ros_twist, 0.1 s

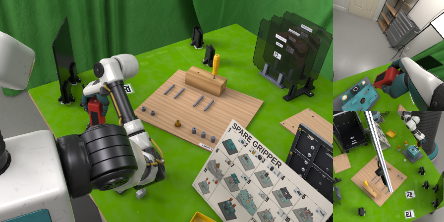R 500 -266 275, -1 0 -100, 66 75 -1, 36, tips 14 22 124, 21 72 126, 4 74 126, -12 62 121, -28 67 109. Base. Camera -435 -99 1088, 69 -31 -66, -39 -92 3

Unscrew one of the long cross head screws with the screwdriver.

twist: {linear: {x: 0.000, y: 0.000, z: 0.000}, angular: {x: 0.00, y: 0.00, z: 0.00}}
gripper: {position: 0.021}
thumb: {thumb_x: 0.000, thumb_y: 0.000, thumb_z: 0.000}
index: {index_x: 0.000, index_y: 0.000, index_z: 0.000}
middle: {middle_x: 0.000, middle_y: 0.000, middle_z: 0.000}
ring: {ring_x: 0.000, ring_y: 0.000, ring_z: 0.000}
little: {little_x: 0.000, little_y: 0.000, little_z: 0.000}
cmd_vel: {linear: {x: 0.000, y: 0.000}, angular: {z: 0.00}}
